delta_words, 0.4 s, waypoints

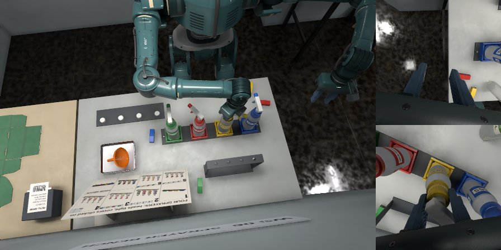R 158 835 347, -1 100 0, 72 0 70, 35. L 497 767 381, -2 99 -14, -99 0 13, 40. Base. Camera 1021, -1 94 34, 100 1 0

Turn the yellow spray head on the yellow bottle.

R right 1 down 1 cw 27 close 34 L right 0 B500500500
